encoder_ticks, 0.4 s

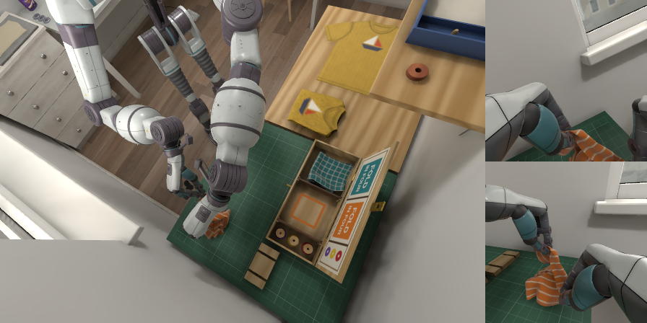R joints 21 32 -14 117 -8 -82 102, 668 -351 877, 52 16 -84, 35 -93 4, 0, tips 22 50 154, 26 64 155, 8 54 86. L joints 88 -12 -88 38 113 -38 -39, 779 -406 926, -8 -28 -96, -34 91 -24, 0, tips 20 -44 154, 26 -62 154, 9 -56 78. Torso joints 525. Base. Camera 990 -231 1666, -36 9 -93, 63 76 -17
2282,2412,1888,3374,1957,1113,3208,0,22,50,154,26,64,155,8,54,86,3054,1917,1043,2482,3337,1614,1609,0,20,-44,154,26,-62,154,9,-56,78,525,0,0,2048

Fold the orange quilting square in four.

2328,2442,1909,3460,2006,972,3145,0,25,79,142,31,36,142,8,54,80,3141,1997,970,2643,3293,1605,1790,1,24,-72,143,30,-35,142,9,-55,79,526,0,0,2048
